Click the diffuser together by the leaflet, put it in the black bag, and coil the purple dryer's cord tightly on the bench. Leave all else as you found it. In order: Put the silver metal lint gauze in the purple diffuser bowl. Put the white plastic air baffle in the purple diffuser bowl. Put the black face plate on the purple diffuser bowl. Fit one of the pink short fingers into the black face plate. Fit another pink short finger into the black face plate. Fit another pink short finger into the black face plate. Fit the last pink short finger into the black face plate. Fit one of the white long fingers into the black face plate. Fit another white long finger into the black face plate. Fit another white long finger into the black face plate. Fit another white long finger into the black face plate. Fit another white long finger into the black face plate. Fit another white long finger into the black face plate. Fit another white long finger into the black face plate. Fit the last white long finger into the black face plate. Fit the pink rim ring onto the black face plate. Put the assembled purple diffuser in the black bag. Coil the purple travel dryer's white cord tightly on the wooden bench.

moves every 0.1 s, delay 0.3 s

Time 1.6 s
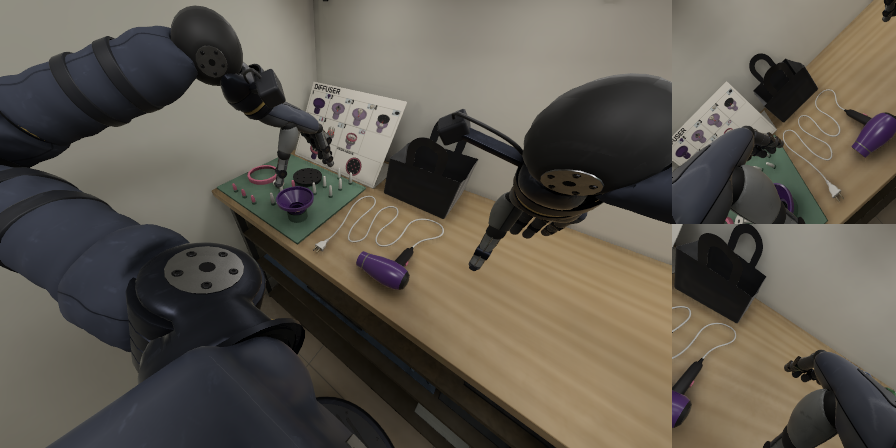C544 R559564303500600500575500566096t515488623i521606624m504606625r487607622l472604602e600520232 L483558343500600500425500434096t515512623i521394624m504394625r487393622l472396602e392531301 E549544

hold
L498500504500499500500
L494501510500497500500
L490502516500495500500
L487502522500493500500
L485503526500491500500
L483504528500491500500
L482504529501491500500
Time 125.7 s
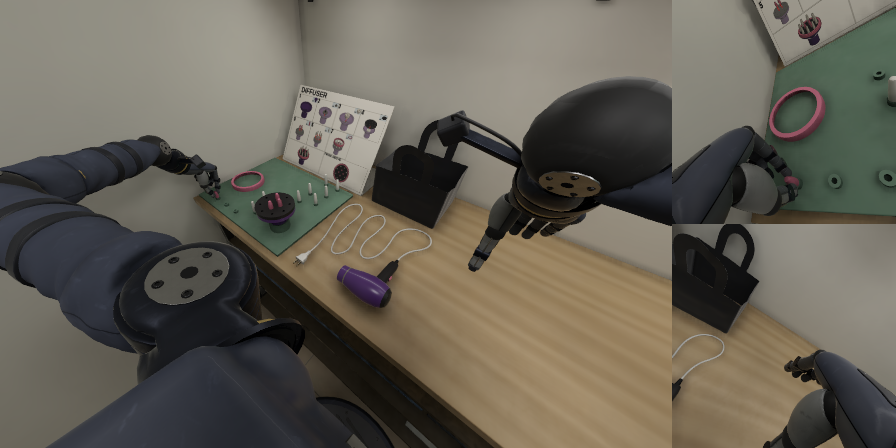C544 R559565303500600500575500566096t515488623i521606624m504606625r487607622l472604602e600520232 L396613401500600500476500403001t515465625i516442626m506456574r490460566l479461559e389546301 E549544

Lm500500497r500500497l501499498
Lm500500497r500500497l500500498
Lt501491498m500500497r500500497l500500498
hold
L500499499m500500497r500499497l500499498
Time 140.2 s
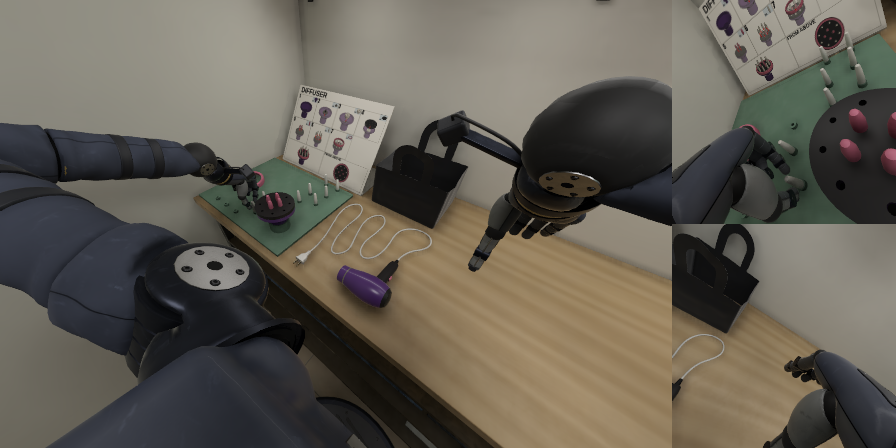C544 R559565303500600500575500566096t515488623i521606624m504606625r487607622l472604602e600520232 L433609382500600500476500403009t515470625i515437626m507456574r490460566l479461559e392527296 E549544

Lt500494500i501506500
Lt500494500i501507500
Lt500494500i501507500
Lt501496498i501505498r500500499
Lt501492497i501509496m500500498r500500497l500500498
Lt501490496i501508496m500500497
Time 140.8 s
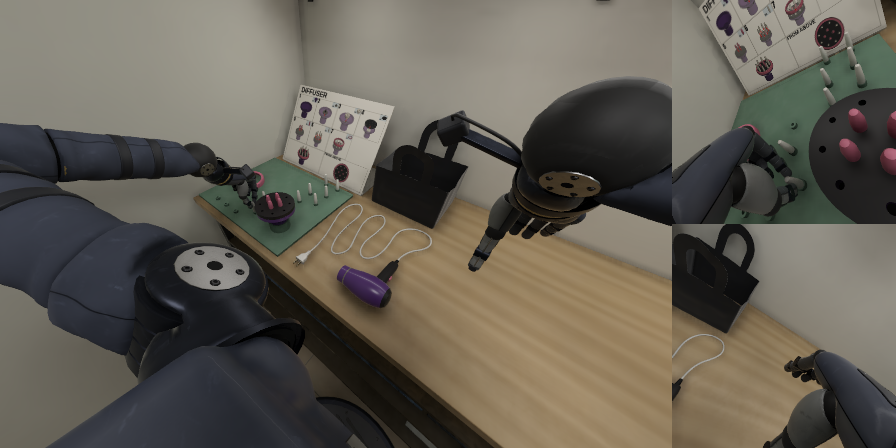C544 R559565303500600500575500566096t515488623i521606624m504606625r487607622l472604602e600520232 L433610382500600500476500403000t515465625i516442626m507456574r490460566l479461559e392527296 E549544

Lt501489496m500500497r500500497l500500497
Lm500500497r500500497
Lt501492497m500500497r500500497l501499498
L501500500m500500497r500500497l501499498
hold
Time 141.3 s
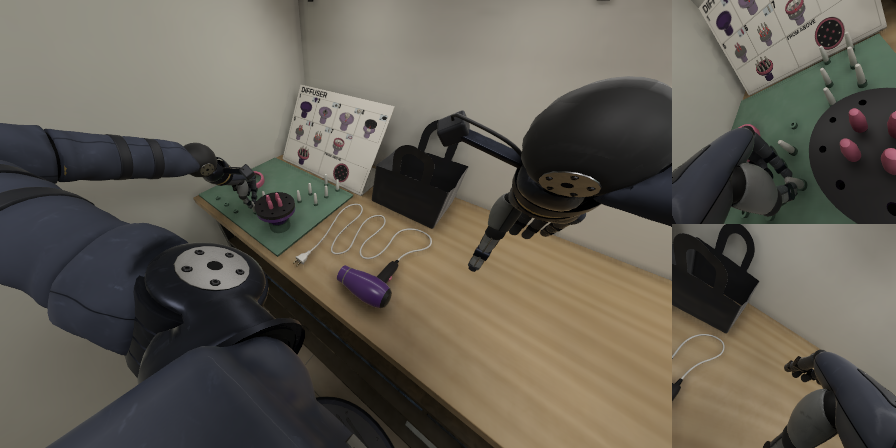C544 R559565303500600500575500566096t515488623i521606624m504606625r487607622l472604602e600520232 L433610382500600500476500403000t515463624i516444626m507456571r490460563l479460557e392527296 E549544

Lm500500497r500499497l500500498
hold
Lt500492498m500500497r500499497l500500498
hold
L500499499m500499498r500499498l500499498
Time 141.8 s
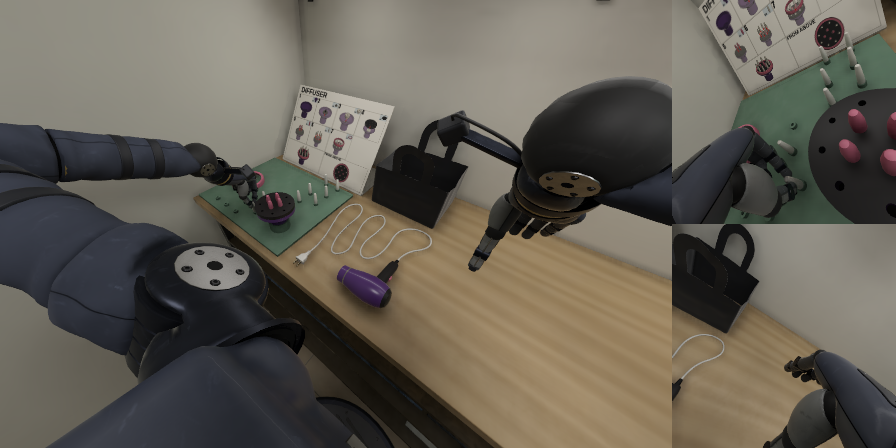C544 R559565303500600500575500566096t515488623i521606624m504606625r487607622l472604602e600520232 L433610382500600500476500403000t515463624i516444626m507456568r490460560l479460554e392527296 E549544

L500494499
L500487499
L500480499
L500475500500501500500
L500472500500502500500e498498490
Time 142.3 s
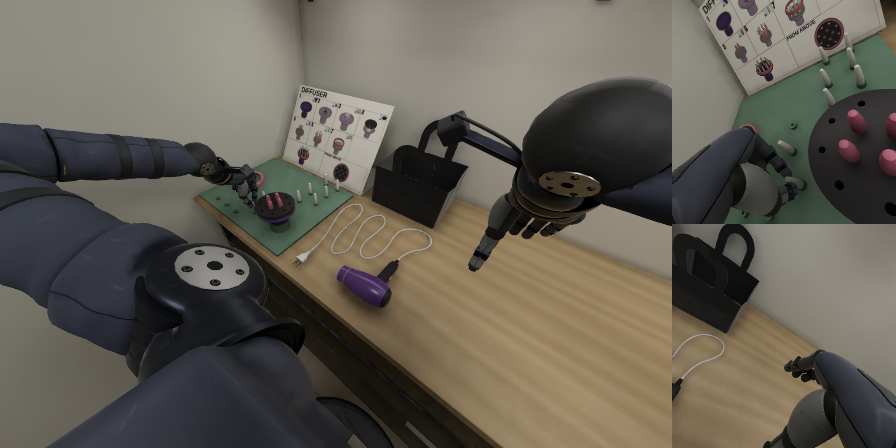C544 R559565303500600500575500566096t515488623i521606624m504606625r487607622l472604602e600520232 L433609382500600500476500403000t515463624i516444626m507455564r490458556l478459551e392526295 E549544

L500470500500502500500e497500490
L501469500500502500500
L501469499500502500500
L503472496500503500500
L506475493500503500500
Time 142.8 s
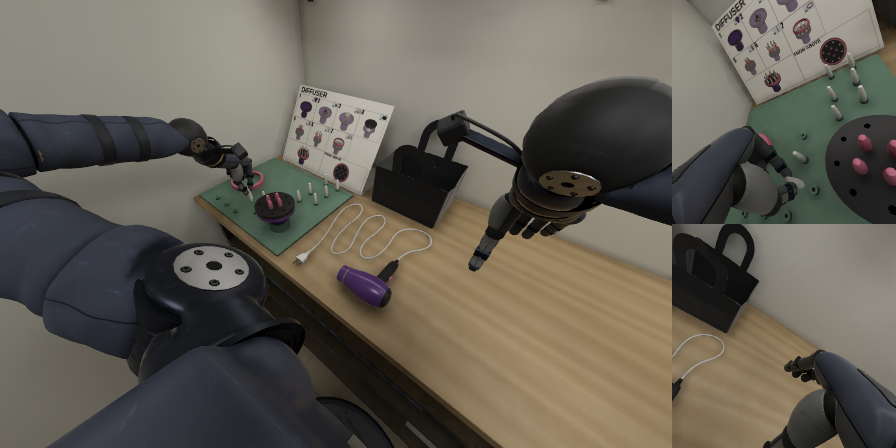C544 R559565303500600500575500566096t515488623i521606624m504606625r487607622l472604602e600520232 L433597382500600500474500403000t515463624i516444626m507455564r490458556l478459551e391524291 E549544

L510482488500502500500
L515489483500502500500
L519494480500502500500
L520496478500502500500
L520497477500503500500e499499490
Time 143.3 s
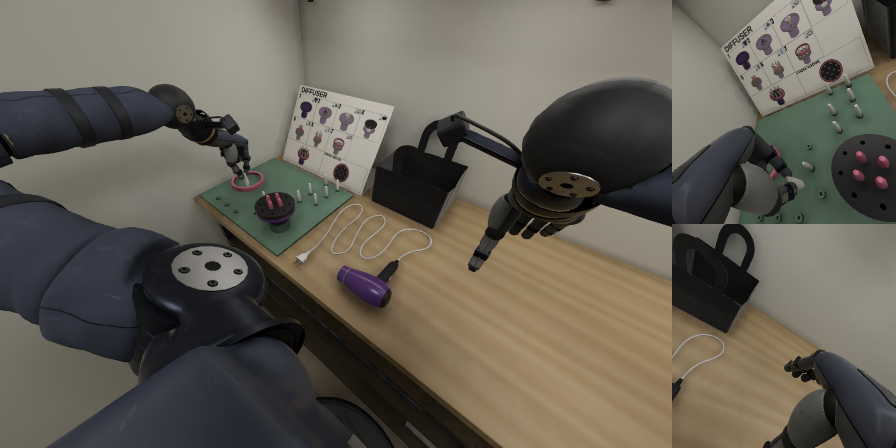C544 R559565303500600500575500566096t515488623i521606624m504606625r487607622l472604602e600520232 L436581379500600500470500405000t515463624i516444626m507455564r490458556l478459551e391523286 E549544

L520497477e494511493
L520497478499502500500e491522496
L519498478500503500500e493519497
L517502480e494516498
L514505483499502500500e495515500
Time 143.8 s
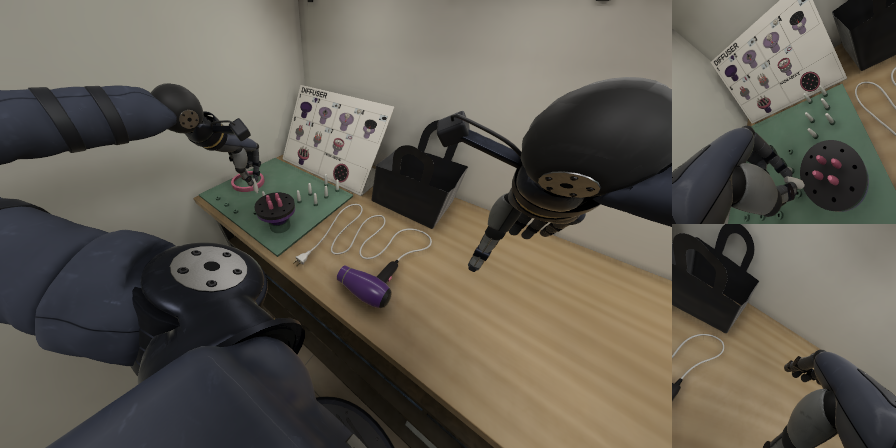C544 R559565303500600500575500566096t515488623i521606624m504606625r487607622l472604602e600520232 L446579367499600501466500406000t515463624i516444626m507455564r490458556l478459551e390523281 E549544

L509512489e497511501
L504517496
L502515499500500499500
L500510499
L500504499
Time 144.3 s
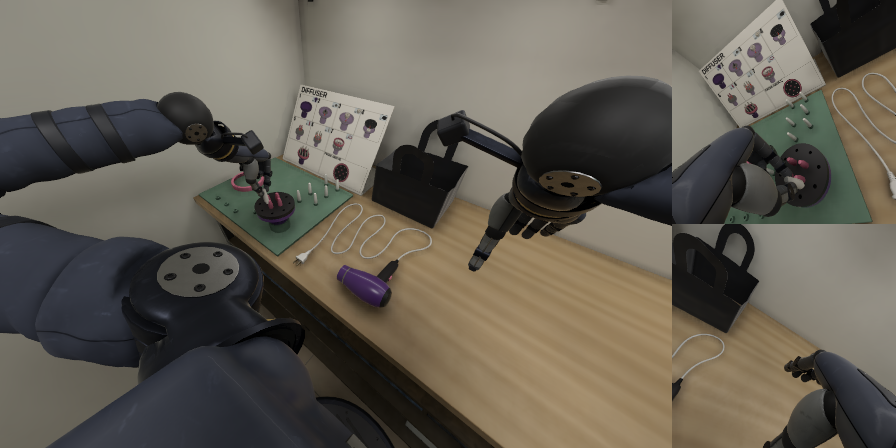C544 R559564303500600500575500566096t515488623i521606624m504606625r487607622l472604602e600520232 L454581358499600500462500407000t515463624i516444626m507455564r490458556l478459551e387531280 E549544

hold
L500500500
hold
hold
L501501500
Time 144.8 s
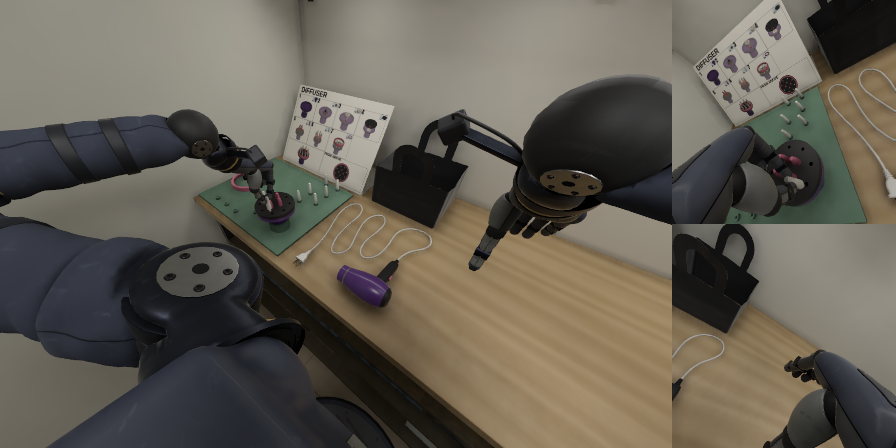C544 R559564303500600500575500566096t515488623i521606624m504606625r487607622l472604602e600520232 L455586357500600500462500407000t515463624i516444626m507455564r490458556l478459551e387531280 E549544

L502503501
L502504502
L501503501
L501502500
hold
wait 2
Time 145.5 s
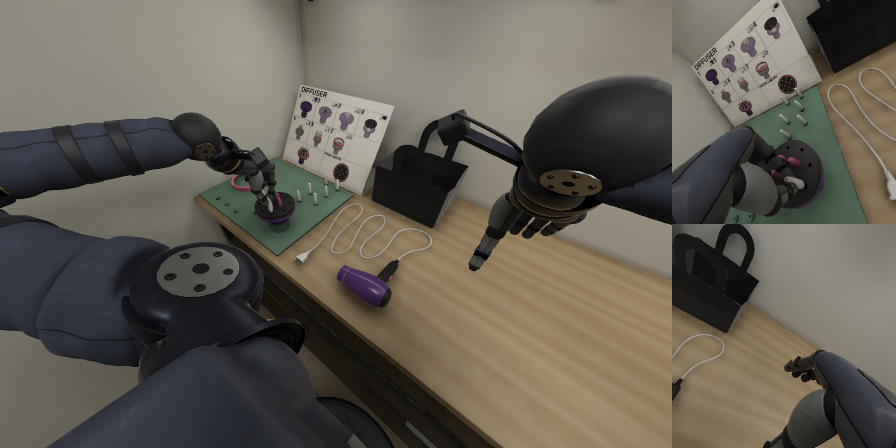C544 R559564303500600500575500566096t515488623i521606624m504606625r487607622l472604602e600520232 L455587358500600500462500407000t515463624i516444626m507455564r490458556l478459551e387531281 E549544

L500501500t502491497i502510496m500500499r499499500
L500502500
L500503500
L500503500
L500503500
L500504500
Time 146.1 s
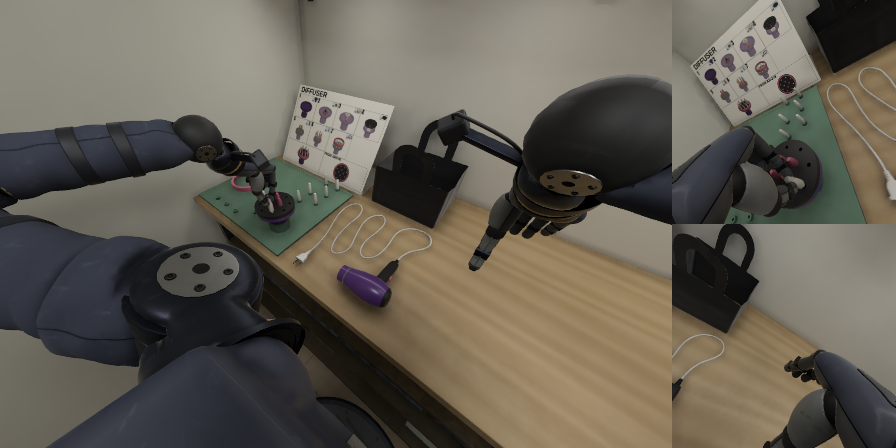C544 R559564303500600500575500566096t515488623i521606624m504606625r487607622l472604602e600520232 L456588358500600500462500407000t516463624i516444625m507455563r490458556l478459551e387531282 E549544

L500504500
hold
hold
L500502500
L500503500
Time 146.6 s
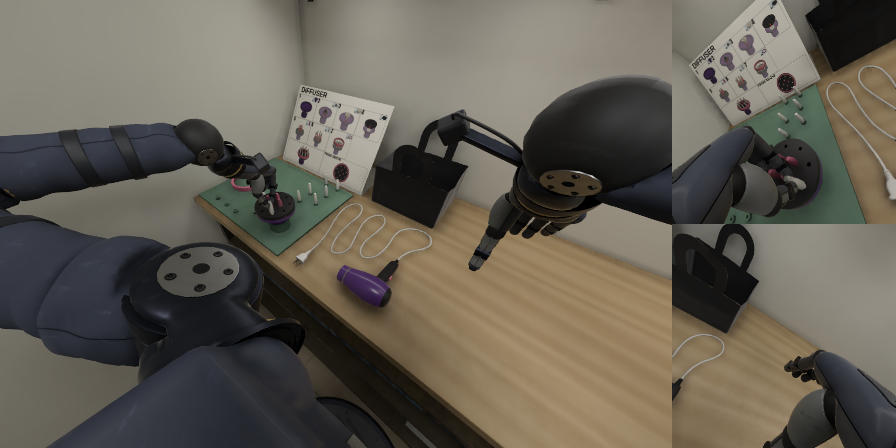C544 R559564303500600500575500566096t515488623i521606624m504606625r487607622l472604602e600520232 L456589358500600500462500407000t516463624i516444625m507455563r490457556l478459551e387531282 E549544

hold
hold
L501500500
L500500501
hold
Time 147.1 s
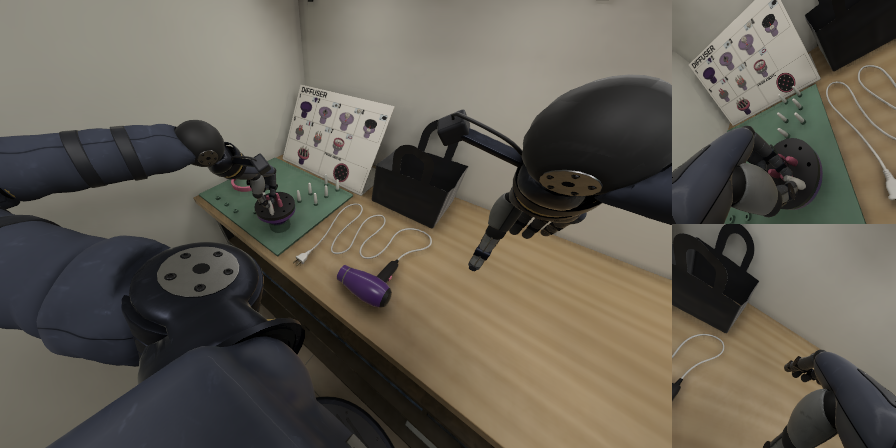C544 R559564303500600500575500566096t515488623i521606624m504606625r487607622l472604602e600520232 L456589358500600500462500407000t516463624i516444625m507455563r490457556l478459551e387531282 E549544

L499500499
hold
L500502499
hold
L500502500
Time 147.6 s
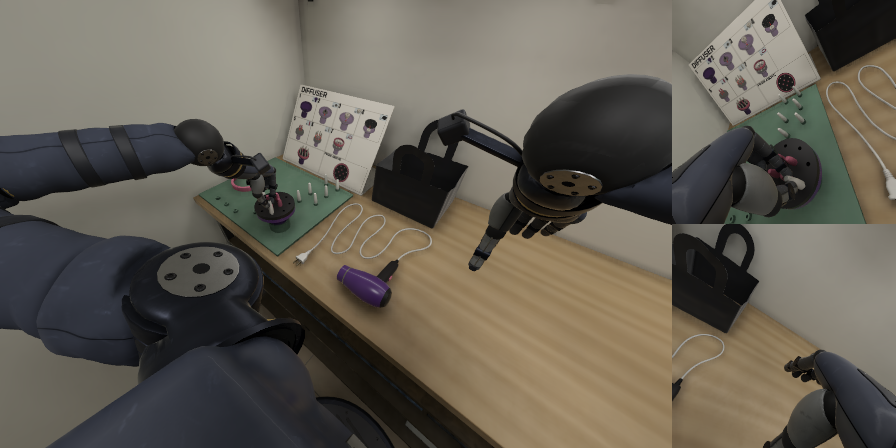C544 R559564303500600500575500566096t515488623i521606624m504606625r487607622l472604602e600520232 L456589358500600500462500407000t516463624i516444625m507455563r490457556l478459551e387531282 E549544

hold
L500503501
hold
L500504500
hold
L499504500
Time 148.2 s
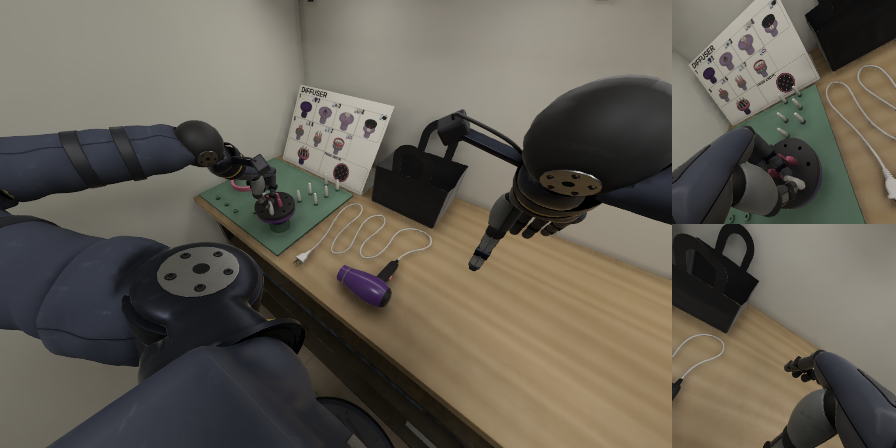C544 R559564303500600500575500566096t515488623i521606624m504606625r487607622l472604602e600520232 L456590358500600500462500407000t516463624i516444625m507455563r490457556l478459551e387531282 E549544

L499505500
Lt500492498
L500503500
hold
L500504501
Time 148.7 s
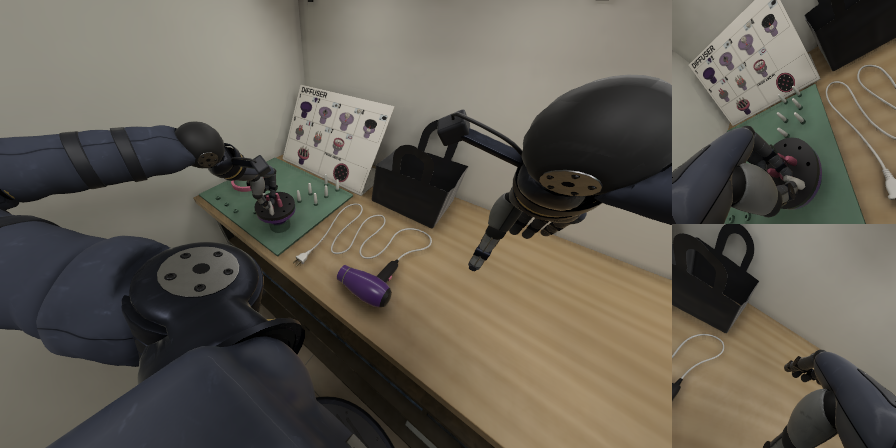C544 R559564303500600500575500566096t515488623i521606624m504606625r487607622l472604602e600520232 L456590358500600501462501407000t516463624i516444625m507455563r490457556l478459551e387531282 E549544

L500503500499500500500
L499502499
hold
L499501501
L499500501
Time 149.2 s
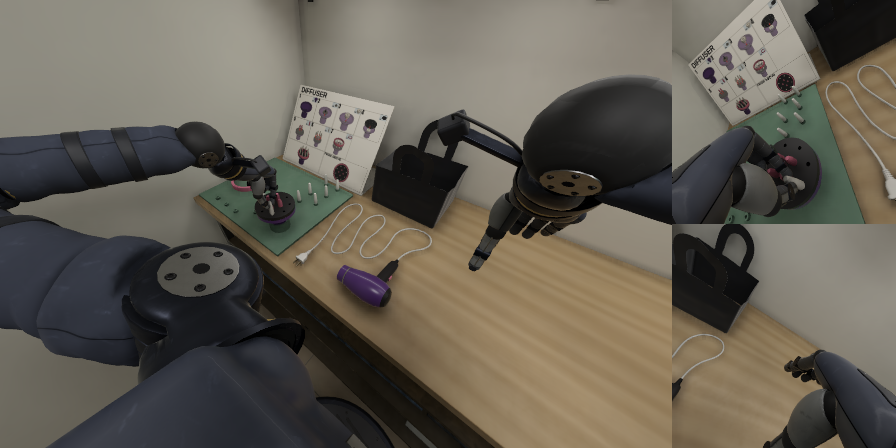C544 R559564303500600500575500566096t515488623i521606624m504606625r487607622l472604602e600520232 L456590358500600500462500407000t515463624i517444625m507455563r490457556l478459551e387531282 E549544

hold
L501500501
hold
L501501501
L501502500
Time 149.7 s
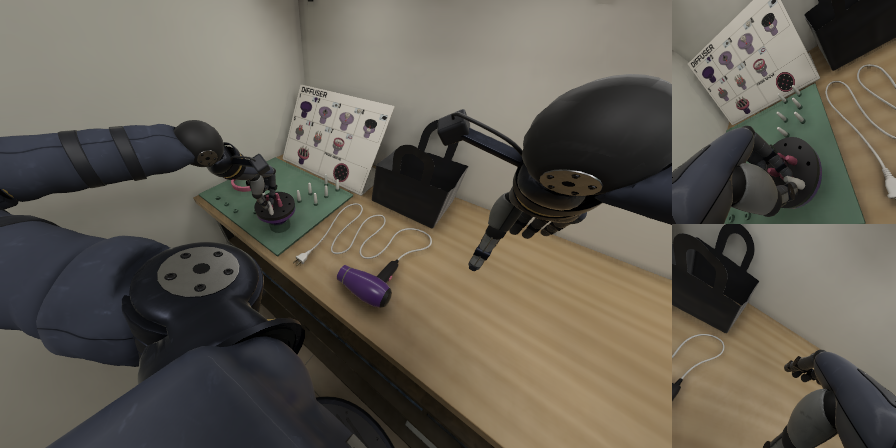C544 R559564303500600500575500566096t515488623i521606624m504606625r487607622l472604602e600520232 L455590358500600500462500407000t515463624i517444625m507455563r490457556l478459551e387531282 E549544

L500503500
hold
L500503500
L500502499
L500501499
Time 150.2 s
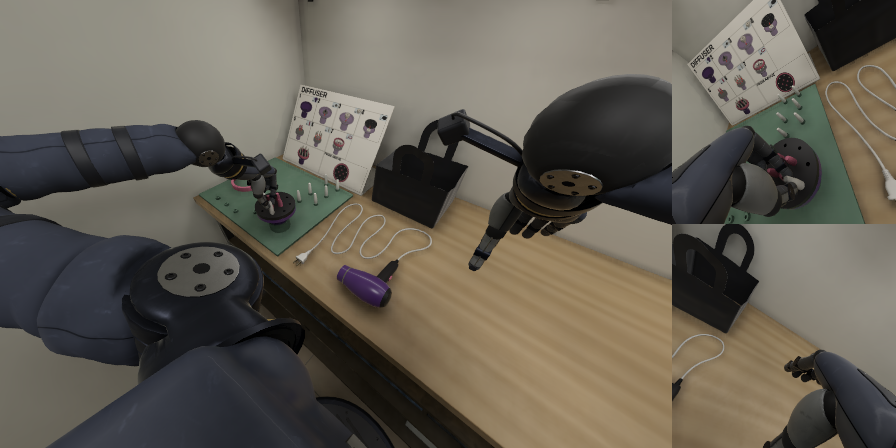C544 R559564303500600500575500566096t515488623i521606624m504606625r487607622l472604602e600520232 L456590358500600500462500407000t515463624i517444625m507455563r490457556l478459551e387531282 E549544

L501501500
L500500500
L500500499
L499501499t501490497
L500502499
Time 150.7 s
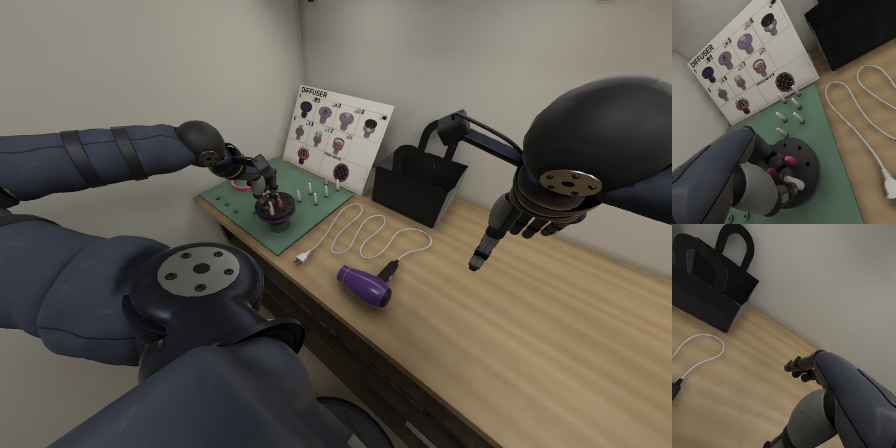C544 R559564303500600500575500566096t515488623i521606624m504606625r487607622l472604602e600520232 L456590358500600500462500407000t515463624i517444625m507455563r490457556l478459551e387531282 E549544

L500502500
L500503501
L500503501
hold
L499503500
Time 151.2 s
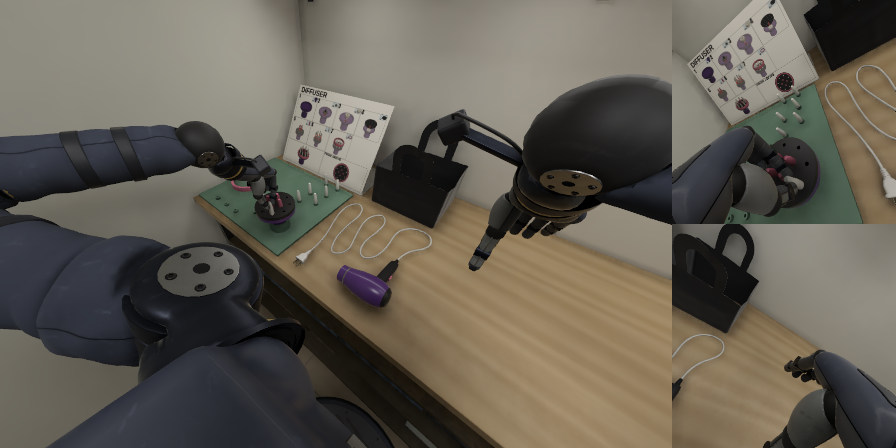C544 R559564303500600500575500566096t515488623i521606624m504606625r487607622l472604602e600520232 L456590357500600500462500407000t515463624i517444625m507455563r490457556l478459551e387531282 E549544

L499504500
hold
L500504500
L500504500
L500504500
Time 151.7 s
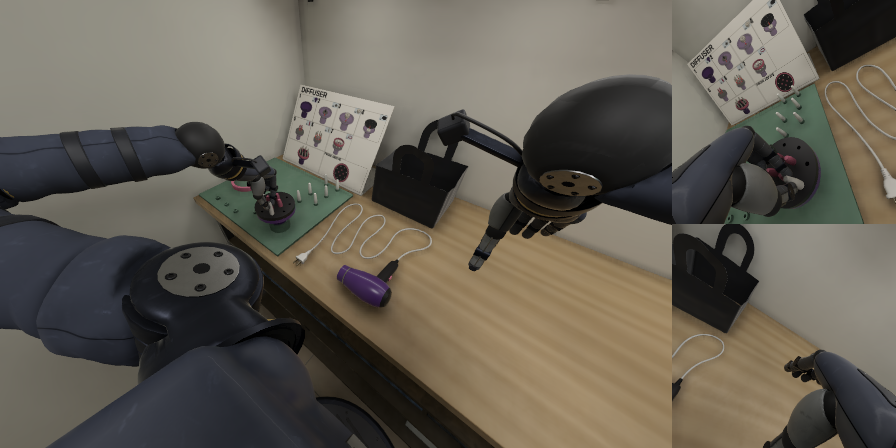C544 R559564303500600500575500566096t515488623i521606624m504606625r487607622l472604602e600520232 L456590358500600500462500407000t515463624i517444625m507455563r490457556l478459551e387531282 E549544

L500505500
hold
L500505500
hold
L499504500499500501500
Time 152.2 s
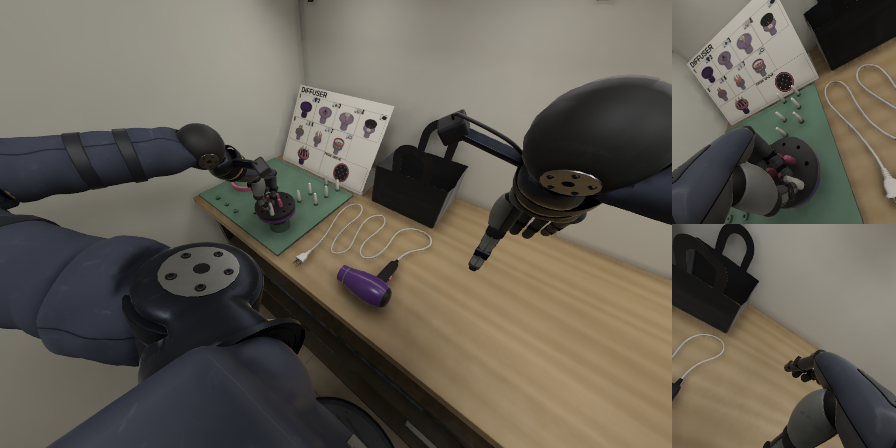C544 R559564303500600500575500566096t515488623i521606624m504606625r487607622l472604602e600520232 L456591358500600500462500407000t515463624i517444625m507455563r490457556l478459551e387531282 E549544

hold
L500501501500500500500
hold
hold
hold
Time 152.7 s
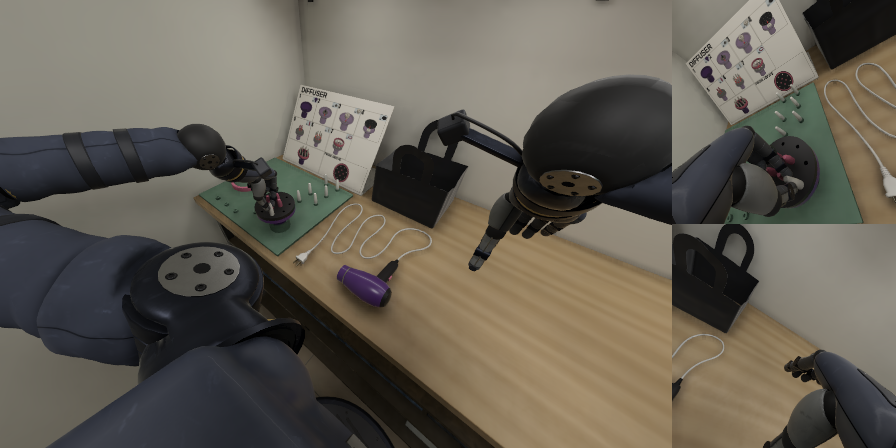C544 R559564303500600500575500566096t515488623i521606624m504606625r487607622l472604602e600520232 L456591358499600500462500407000t515463624i517444625m507455563r490457556l478459551e387531282 E549544

hold
L500501500t502490497i501509497
L500500500
L500499500
L499499500
L499498500
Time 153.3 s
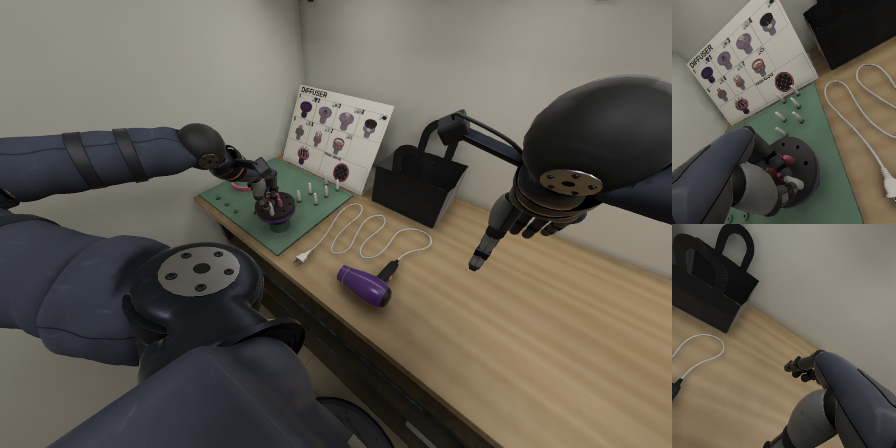C544 R559564303500600500575500566096t515488623i521606624m504606625r487607622l472604602e600520232 L456591358500600500462500407000t515463624i516444625m507455563r490457556l478459551e387531282 E549544

hold
hold
hold
hold
hold
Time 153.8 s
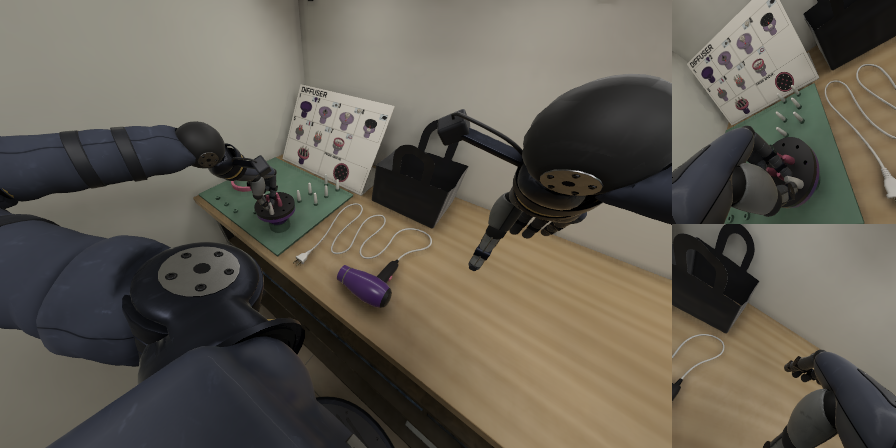C544 R559564303500600500575500566096t515488623i521606624m504606625r487607622l472604602e600520232 L456590357500600500462500407000t516463624i516444625m507455563r490457556l478459551e387531282 E549544

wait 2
Lt501493498i501507498
L500500500t500498499i500502499
Lt500501500i500499500
Lt500502500i500498500
L500497499t500503500i499497500
L500493499t500505500i499496500m500500501
L501487499i499496500m500500502r500502503l501502503
L501485499m500501507r500502506l500502505
L500490500i500498500m500501504r500501504l500501504
L500496500m499501507r500500502l500500502
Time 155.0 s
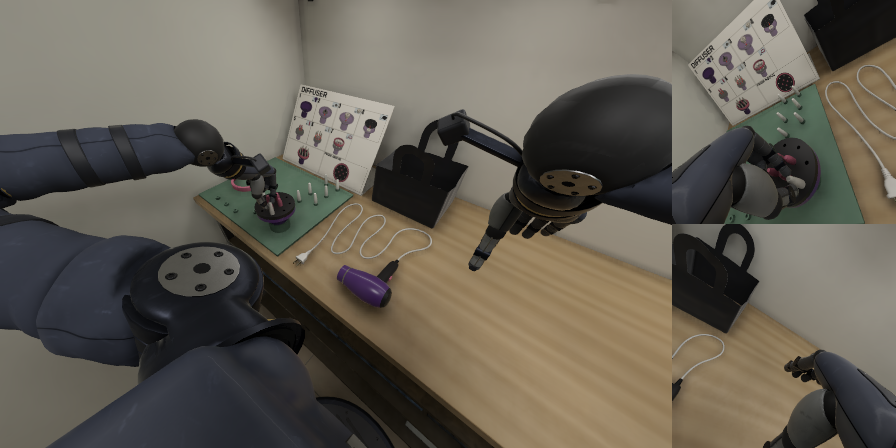C544 R559564303500600500575500566096t515488623i521606624m504606625r487607622l472604602e600520232 L456589357500600500462500407005t515467624i516440625m507455563r490457556l478459551e387531281 E549544

Lr500500502l500500502
Lm500500505
L500499500m500500502r500500502
L499495503500499500500m500500502r500500502l501500502
L497491508500498500500
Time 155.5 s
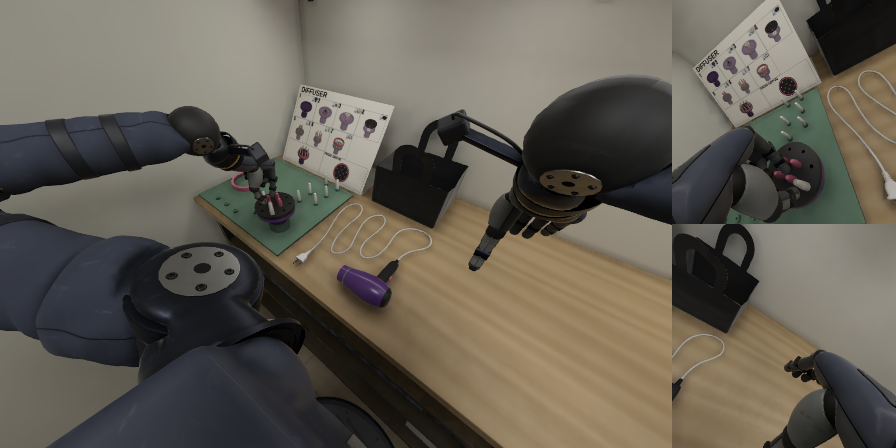C544 R559564303500600500575500566096t515488623i521606624m504606625r487607622l472604602e600520232 L456584357500600500462500407008t515470624i515436625m506457571r490459561l478460556e387530281 E549544

L493491515500497500500r500500502
L490494520500496500500l500500501
L488497525500495499500r500500502
L488500527500495500500
L488501528501495500500
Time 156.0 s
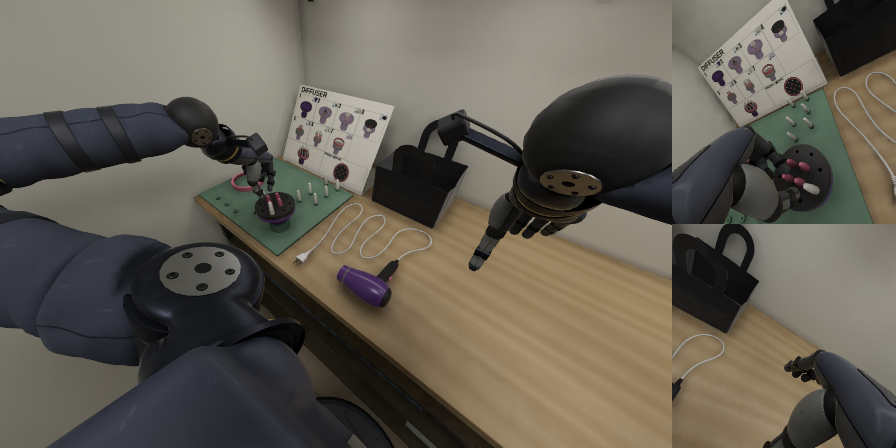C544 R559564303500600500575500566096t515488623i521606624m504606625r487607622l472604602e600520232 L454582361500600500465500406008t515470624i515436625m506457574r490459565l479461559e387529283 E549544

L488501530501495500500
L487501530500495500500
L486502529500495500500e503506517
L486503529501495500500
L487505528501495500500
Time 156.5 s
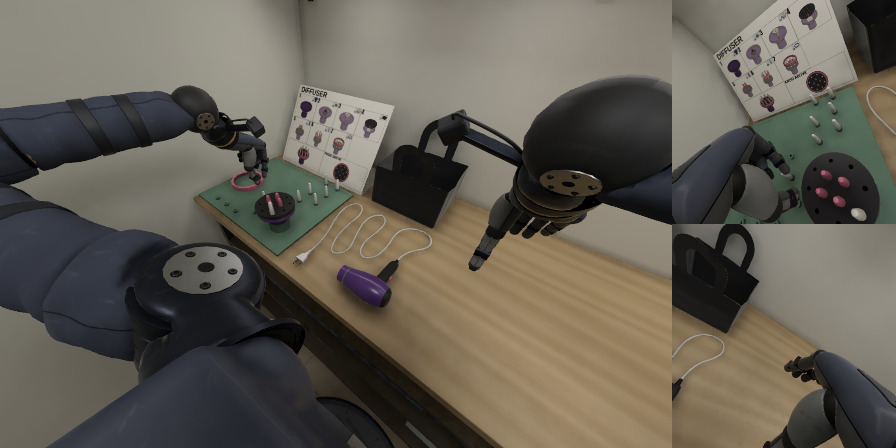C544 R559564303500600500575500566096t515488623i521606624m504606625r487607622l472604602e600520232 L448581376501600500474500404008t515470624i515436625m506457574r490459566l479461559e389529291 E549544

L489510524500495501500
L492515519500495501500
L495521512501495500500
L496525507501495500500
L498526504501495500500
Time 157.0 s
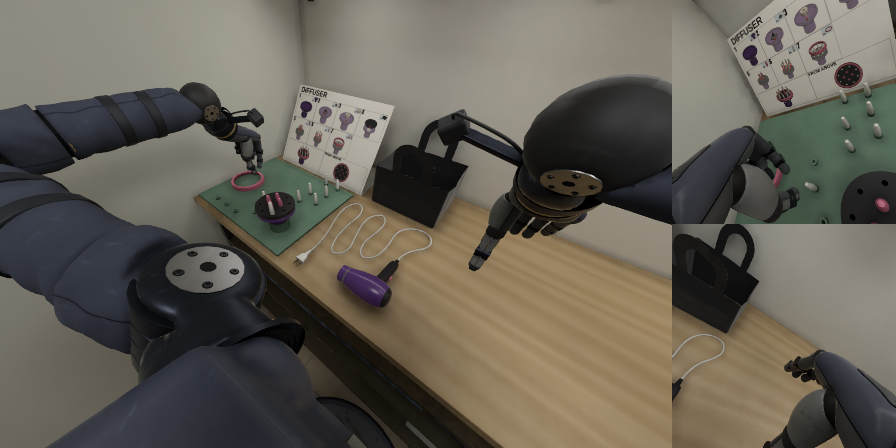C544 R559564303500600500575500566096t515488623i521606624m504606625r487607622l472604602e600520232 L441583390501600500482500402008t515470624i515436625m506457574r490459566l479461559e392532300 E549544

L499527502501495500500
L499527501
L500526501500499500500
L500520501
L500512501
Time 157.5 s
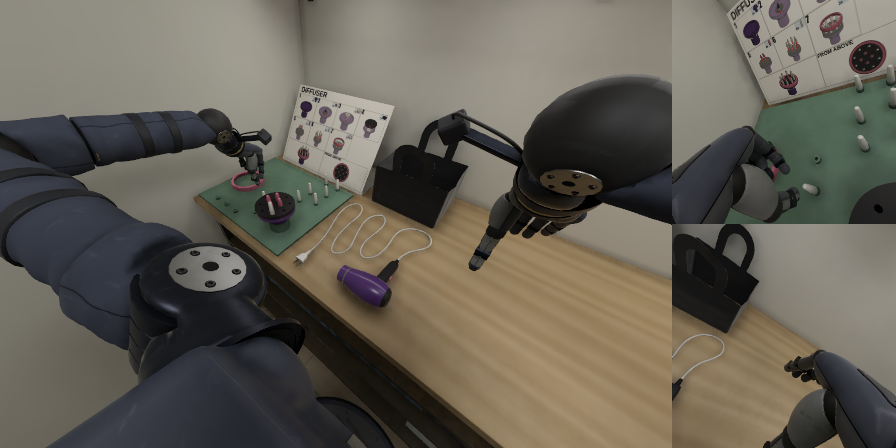C544 R559564303500600500575500566096t515488623i521606624m504606625r487607622l472604602e600520232 L439597395501600500492500400008t515470624i515436625m506457574r490459566l479461559e393533304 E549544

L500505500
hold
hold
L500500500
hold
